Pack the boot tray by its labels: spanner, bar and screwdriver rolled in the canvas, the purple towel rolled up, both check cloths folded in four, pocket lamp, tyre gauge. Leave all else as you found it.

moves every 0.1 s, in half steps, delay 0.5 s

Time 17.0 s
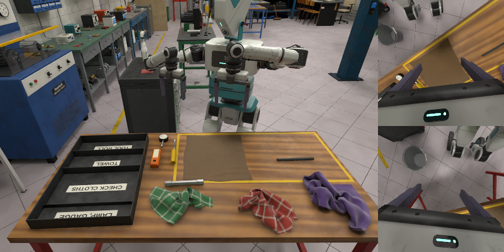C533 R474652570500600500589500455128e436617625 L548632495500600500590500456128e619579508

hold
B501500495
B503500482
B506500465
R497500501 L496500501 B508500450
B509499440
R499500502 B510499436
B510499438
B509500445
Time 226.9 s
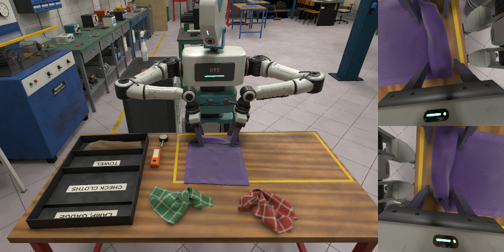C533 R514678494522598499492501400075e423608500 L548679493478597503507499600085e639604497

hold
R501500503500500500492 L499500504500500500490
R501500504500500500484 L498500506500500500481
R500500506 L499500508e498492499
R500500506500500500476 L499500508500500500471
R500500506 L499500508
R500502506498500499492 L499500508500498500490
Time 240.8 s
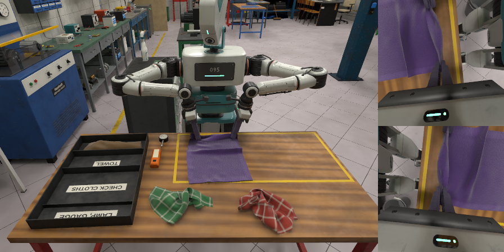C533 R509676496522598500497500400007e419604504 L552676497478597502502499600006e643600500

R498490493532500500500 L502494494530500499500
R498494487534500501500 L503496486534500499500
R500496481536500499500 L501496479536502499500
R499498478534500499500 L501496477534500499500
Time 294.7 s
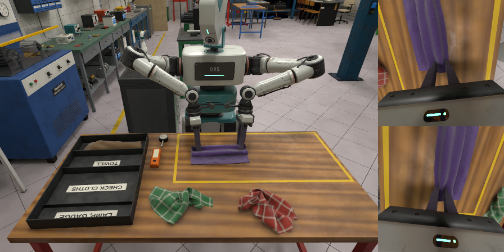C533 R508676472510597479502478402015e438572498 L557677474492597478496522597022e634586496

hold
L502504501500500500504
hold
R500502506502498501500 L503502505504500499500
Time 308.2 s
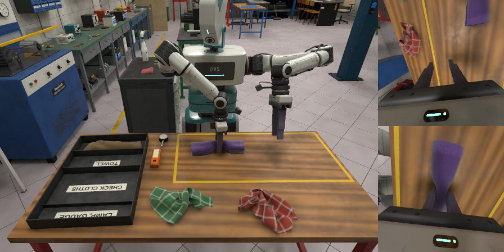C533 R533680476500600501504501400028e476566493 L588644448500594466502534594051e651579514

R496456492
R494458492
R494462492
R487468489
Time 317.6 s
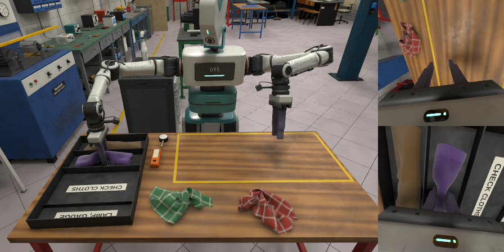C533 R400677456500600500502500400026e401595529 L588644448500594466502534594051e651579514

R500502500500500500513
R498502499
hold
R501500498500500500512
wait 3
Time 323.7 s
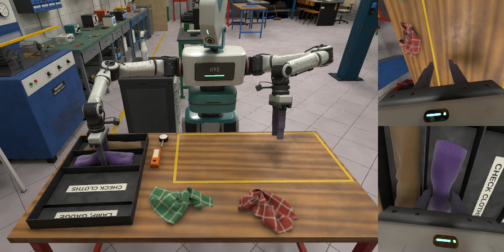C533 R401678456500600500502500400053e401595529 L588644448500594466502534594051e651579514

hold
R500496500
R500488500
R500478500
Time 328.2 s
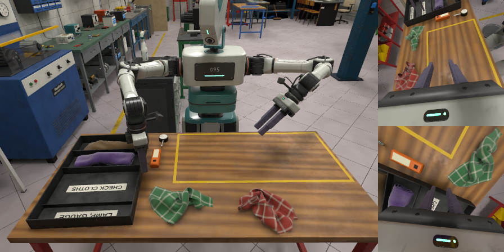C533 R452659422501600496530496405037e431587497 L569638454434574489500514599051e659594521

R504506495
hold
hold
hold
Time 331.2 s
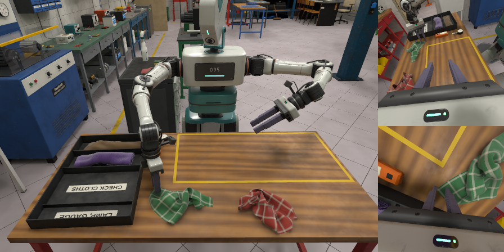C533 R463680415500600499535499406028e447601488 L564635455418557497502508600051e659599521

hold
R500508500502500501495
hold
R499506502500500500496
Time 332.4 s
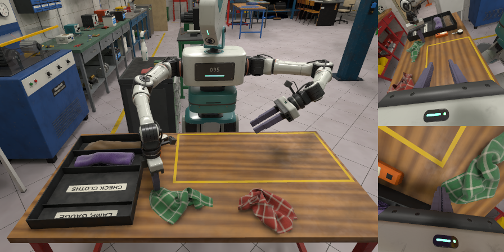C533 R463680415500600499535499406002e447601488 L564635455418557497502508600051e659599521

hold
hold
hold
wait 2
R499506502
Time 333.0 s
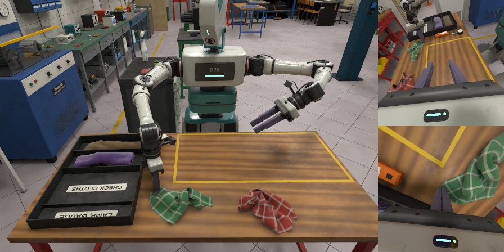C533 R463680415500600499535499406002e447601488 L564635455418557497502508600051e659599521

hold
hold
R500508500
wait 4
R499506502
hold
hold
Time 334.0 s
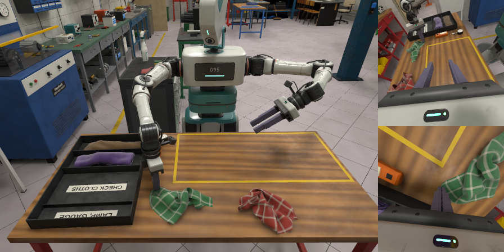C533 R463680415500600499535499406002e447601488 L564635455418557497502508600051e659599521

R500508500
hold
hold
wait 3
R499506502
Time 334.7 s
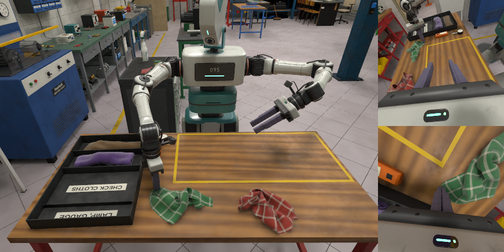C533 R463680415500600499535499406002e447601488 L564635455418557497502508600051e659599521

hold
hold
R500508500
hold
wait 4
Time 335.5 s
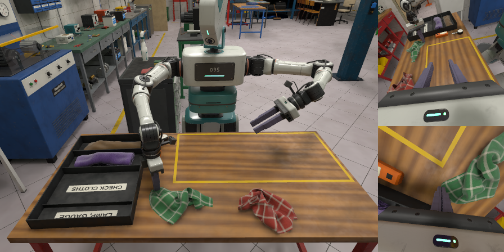C533 R463680415500600499535499406002e447601488 L564635455418557497502508600051e659599521

R499506502
hold
hold
R500508500
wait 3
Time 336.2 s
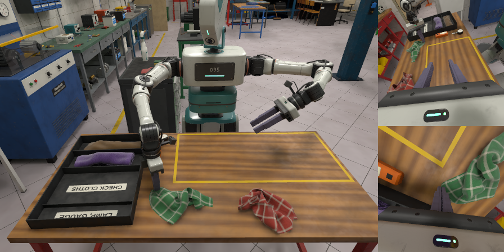C533 R463680415500600499535499406002e447601488 L564635455418557497502508600051e659599521

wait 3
R499506502
hold
hold
R500508500
hold
hold
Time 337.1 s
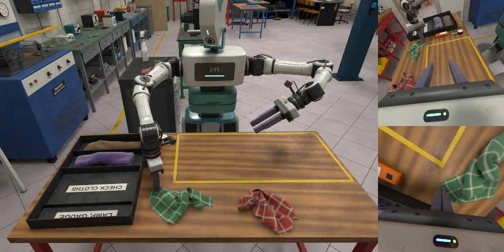C533 R463680415500600499535499406002e447601488 L564635455418557497502508600051e659599521

hold
hold
R500502500
R498504499
R498502499
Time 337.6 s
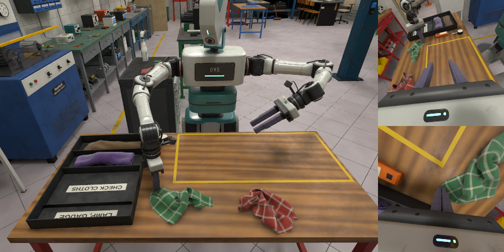C533 R463680415500600499535499406002e447601488 L564635455418557497502508600051e659599521

R499498502
R502490501498500499500
R504480499494500498500
R507466498491502495500
R511456499488502492500
R515448501486504491500
R516442501484504490500
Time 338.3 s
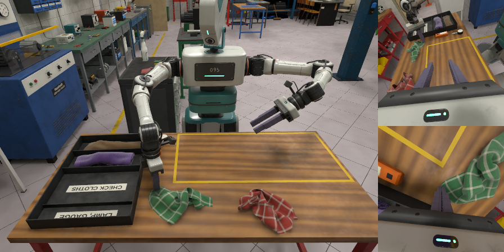C533 R463680415500600499535499406001e447601488 L564635455418557497502508600051e659599521

R518438502482504490500
R520436504482504490500
R520436504484504490500
R520438503484504490500
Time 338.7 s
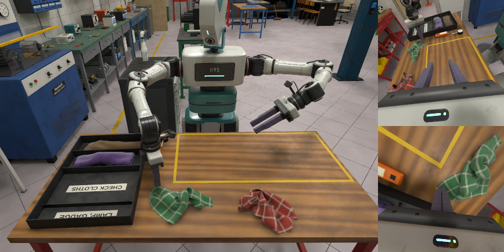C533 R465673415503600493534492406001e440596491 L564635455418557497502508600051e659599521

R520438504486504491500
R519438506488504492500
R523438508488504492500e484472522
R525436508488504492500
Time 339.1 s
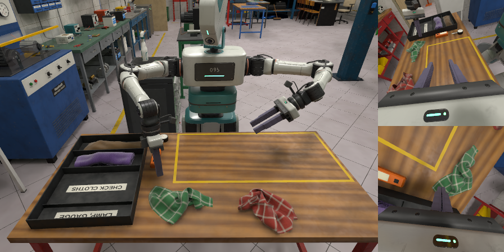C533 R469660416510597479530477407001e430588497 L564635455418557497502508600051e659599521

R526434511488504492500
R526432511488504492500
R528430511488504492500
R528430516487506494500
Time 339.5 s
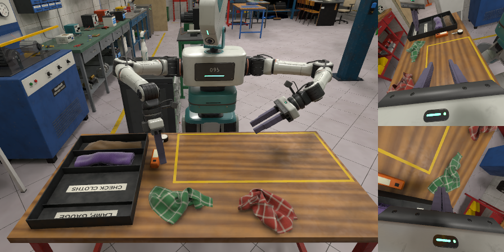C533 R473646417515594468525465410001e424583503 L564635455418557497502508600051e659599521

R528430516487504494500
R528432516487504494500e498472518
R528436516490504492500e500472519
R530438518492504493500
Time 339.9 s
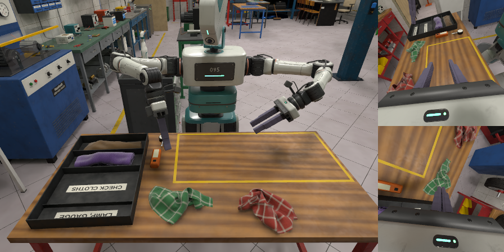C533 R479631419519589458520455413001e422578507 L564635455418557497502508600051e659598521

R527442520491502495500
R525446519491502495500
R525452521493504496500
R524452523495504496500
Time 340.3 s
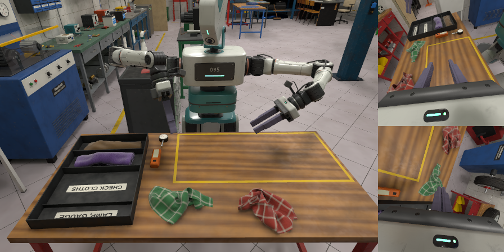C533 R485616422522583449514446417001e420572511 L564635455418557497502508600051e659599521

R524452529494502498500
R525454534494504498500
R524454535495504496500
R522456535495502496500
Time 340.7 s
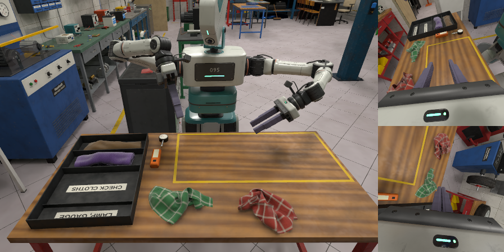C533 R491603427524578443509439421001e421568515 L564635455418557497502508600051e659599521

R522458535495502496500
R524462535497504497500e509472518
R524466535497504497500
R521468532496502499500
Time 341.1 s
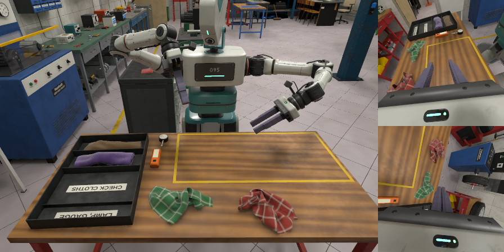C533 R496593433524575439506436424001e422563517 L564635455418557497502508600051e659599521

R516470527496502499500
R515474524
R513482519499502497500
R510486514497502497500
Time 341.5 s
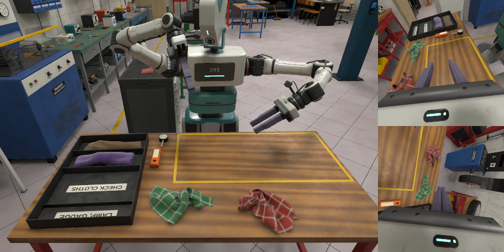C533 R501583441525572435502433426001e423558520 L564635455418557497502508600051e659599521

R506492508
hold
hold
hold
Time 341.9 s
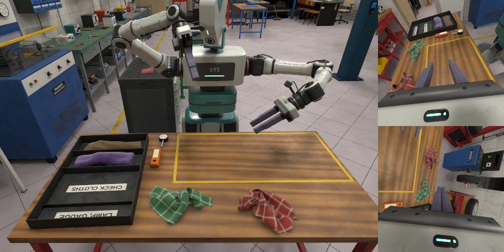C533 R505577447524570433500431428001e425554523 L564635455418557497502508600051e659599521

R492514493506498502505
R485530489509498505507
R477544482511496506500
R472550476513496504508
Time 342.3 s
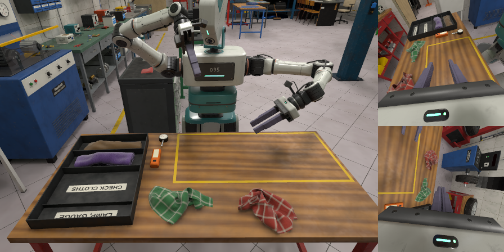C533 R507575449524569432498430429001e425553524 L564635455418557497502508600051e659599521

R469558473515496505500
R468566470515496507503e492524485
R467574468515496507500e493524483
R467576466515496507503e494528479
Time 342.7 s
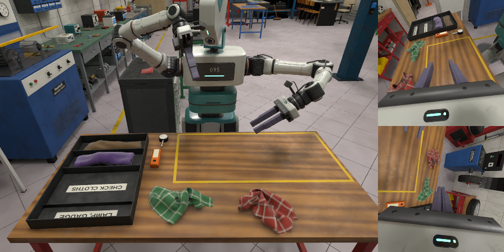C533 R505579447524572435501433426003e425554523 L564635455418557497502508600051e659599521

R465578465515496507500e495530477
R461578466515496507503e496530480
R460578468515496507500
R460576470515496507503
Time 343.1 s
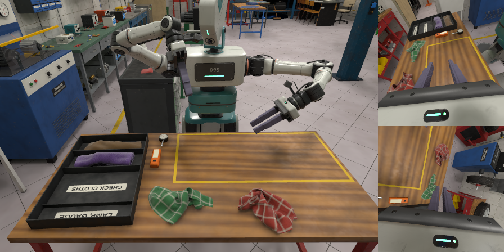C533 R498592441522580444506442419011e423560519 L564635455418557497502508600051e659599521

R461574472515494507500
R465572473515494507500
R466572476516494508500
R466572476516494510503
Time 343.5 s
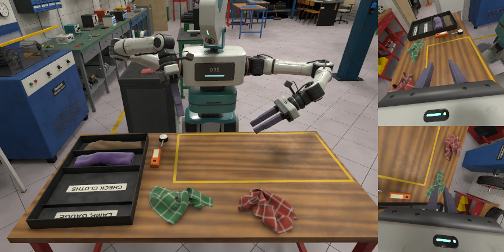C533 R490610434520587455512452413017e422566514 L564635455418557497502508600051e659599521

R465574478515494511500
R467576478517492512500e530522468
R465578478518492510500
R465578478517492512503
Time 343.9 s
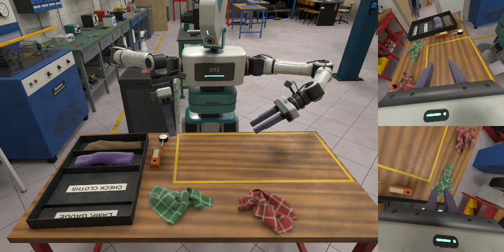C533 R481626427517593467518464409020e423573509 L564635455418557497502508600051e659599521

R467576480517492512500
R471570480515492511500
R473566480514494509500
R476564484512496508503
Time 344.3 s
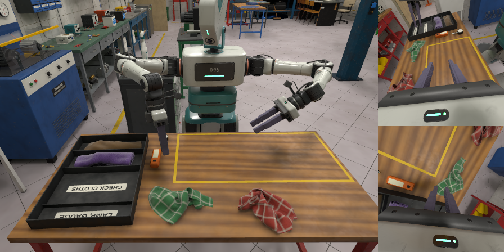C533 R474643422511597480526478406023e428579502 L564635455418557497502508600051e659599521

R482556490506496506500
R487548494503498505500
R493542496501500503500
R501538498
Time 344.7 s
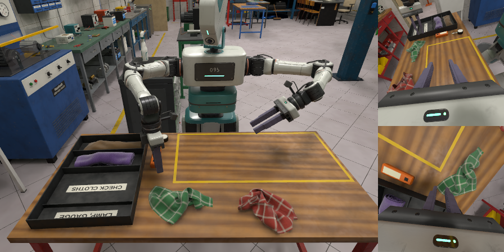C533 R467657418505600492532491406026e437587493 L564635455418557497502508600051e659599521

R502532501
R500528500
R498522499
R500516500
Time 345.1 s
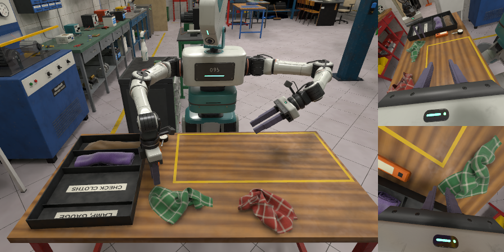C533 R463671416500600500535500406029e445596489 L564635455418557497502508600051e659599521

R500508500
hold
hold
R500502500
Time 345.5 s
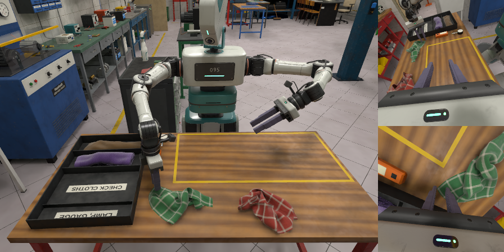C533 R463678416500600500535500406029e446600488 L564635455418557497502508600051e659599521

R500504500
R500506500
R500506500
R500506500500500500496
R499508502
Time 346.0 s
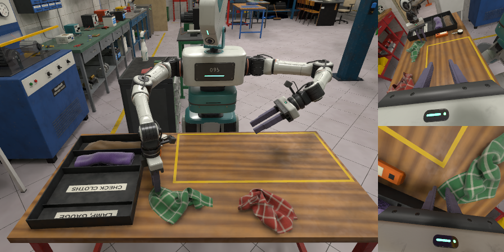C533 R463679416500600499535499406029e446601488 L564635455418557497502508600051e659599521

R499508504500500500490
R498508506500500500490
R498508506500500500497
hold
R498506506502500501496
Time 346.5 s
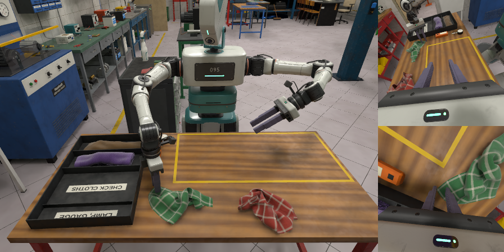C533 R463680416500600499535499406029e446601488 L564635455418557497502508600051e659599521

R498508506
R498508506502500501497
hold
R496508505500500500495
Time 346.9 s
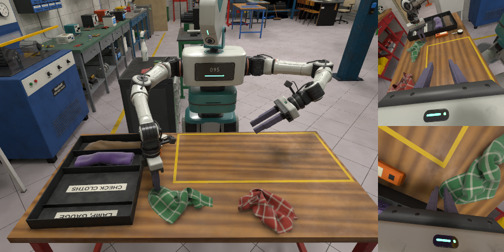C533 R463680417500600499535499406016e444601488 L564635455418557497502508600051e659599521

hold
hold
R499508502
hold
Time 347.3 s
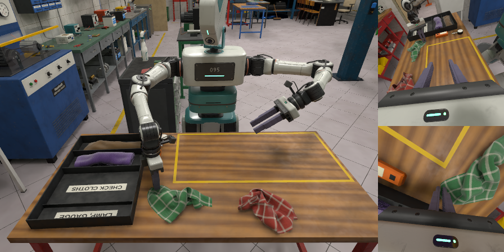C533 R463680417500600499535499406009e444600489 L564635455418557497502508600051e659599521

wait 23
R499510502
hold
R499508502
hold
hold
hold
hold
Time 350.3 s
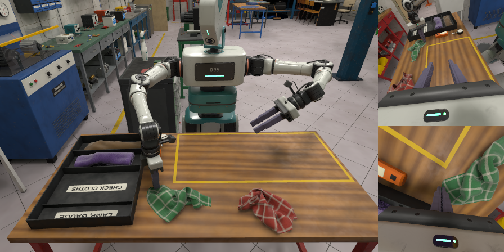C533 R463680418500600499535499406002e443600489 L564635455418557497502508600051e659599521

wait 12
R499510502
hold
R499508502
hold
hold
R502494501499500497500
R504484499495500496500
R507472498491502495500
R509462499491502495500
R500502500500500500500
hold
hold
hold
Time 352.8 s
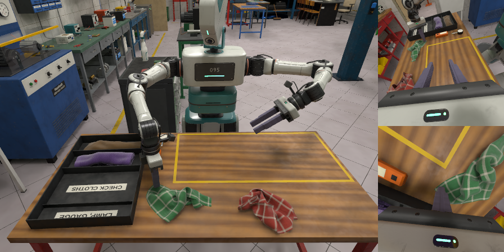C533 R463678417502600496535496406000e441599490 L564635455418557497502508600051e659599521

hold
R499500497502500501511
R497500495506502502521
R498500493506502502500
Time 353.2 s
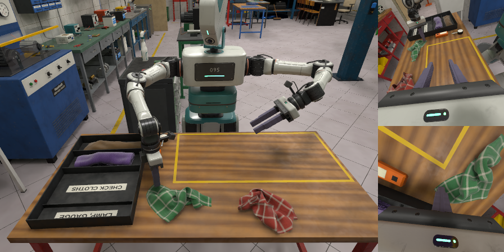C533 R463677417502600495534495406000e439598491 L564635455418557497502508600051e659599521

R499500491505502504532
R496500492505502504500
hold
R499504497
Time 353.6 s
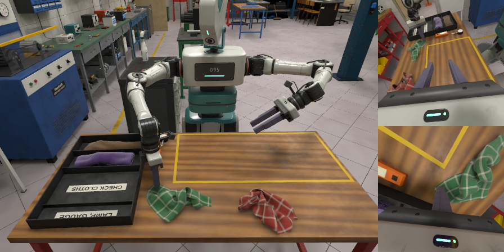C533 R463677417502600496534496406000e440598491 L564635455418557497502508600051e659599521

R498506499
R500510500
R500510500
R500510500
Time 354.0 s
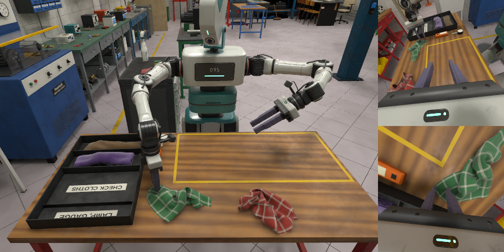C533 R463677415500600500532500405032e447600488 L564635455418557497502508600051e659599521

R500508500
hold
hold
hold
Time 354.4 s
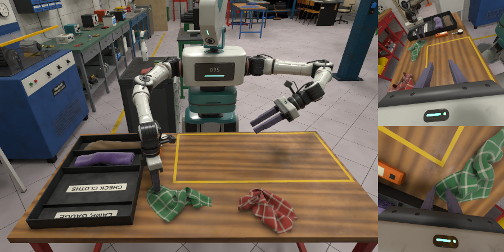C533 R463678415500600500533500405032e447601488 L564635455418557497502508600051e659599521

hold
R500504500
R500506500
R500508500
R500508500500500500495
hold
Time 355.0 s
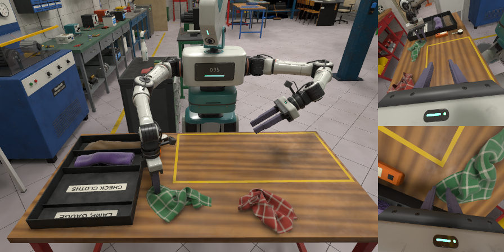C533 R463680415500600500532500405032e447601487 L564635455418557497502508600051e659599521

hold
hold
hold
hold
R500508500500500500495
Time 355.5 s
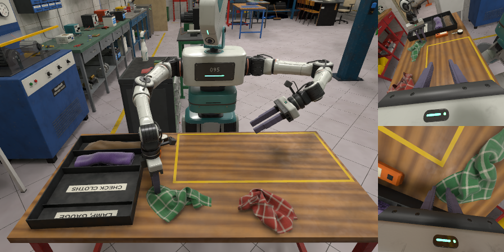C533 R463680415500600500532500405032e448602487 L564635455418557497502508600051e659599521

R499508502
hold
hold
R499508502502500501495
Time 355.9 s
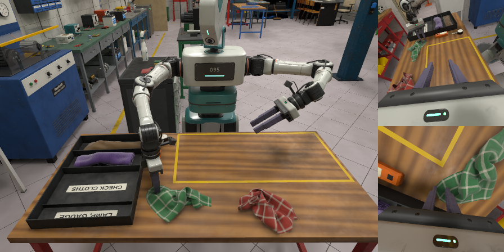C533 R463680415500600500532500405027e448602487 L564635455418557497502508600051e659599521

hold
hold
hold
R499508502500500500495
